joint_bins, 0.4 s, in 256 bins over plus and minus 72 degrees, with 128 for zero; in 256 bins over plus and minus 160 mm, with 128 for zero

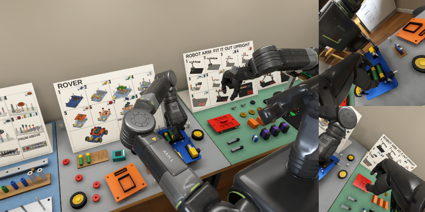R joints 131 42 -81 122 88 -100 85, 424 -131 242, 0 0 -100, 99 -11 0, 18, tips 15 24 124, 15 70 125, 7 43 74, -10 40 66, -21 39 59. L joints 110 13 -101 64 131 -114 -131, 480 84 81, -3 0 -100, 99 -11 -3, 29, tips 15 -16 125, 15 -75 125, 6 -45 62, -10 -43 56, -22 -42 51. Torso joints 181. Base. Camera -50 439 758, 67 -37 -64, -48 -88 0

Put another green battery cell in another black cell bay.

128 128 128 128 128 128 128 49 128 128 128 128 128 128 128 128 128 128 128 128 128 128 128 128 128 128 128 128 128 128 85 127 137 129 127 119 129 128 128 128 128 128 128 128 128 128 128 128 128 128
